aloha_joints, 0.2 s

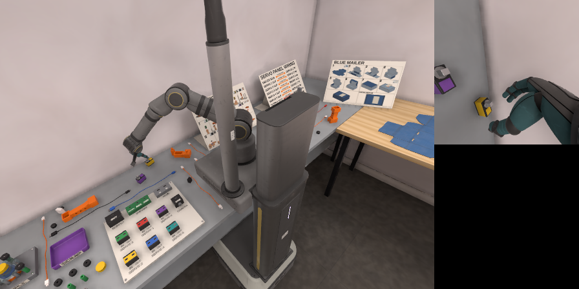R joints -42 51 12 83 106 -47 -110, 486 330 111, 16 -45 -88, 92 38 -2, 48, tips 13 9 105, 20 70 105, 6 70 105. Torso joints 586. Base. Camera -446 455 785, 65 -43 -62, -62 -78 -11
[-0.731, 0.898, 0.201, 1.448, 1.843, -0.821, -1.923, 0.60, 0.013, 0.009, 0.105, 0.020, 0.070, 0.105, 0.006, 0.070, 0.105, 0.586, 0.000, 0.000, 0.000]

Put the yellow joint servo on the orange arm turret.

[-0.737, 1.108, 0.182, 1.180, 1.876, -0.909, -1.934, 0.60, 0.013, 0.009, 0.105, 0.021, 0.070, 0.106, 0.006, 0.070, 0.105, 0.586, 0.000, 0.000, 0.000]
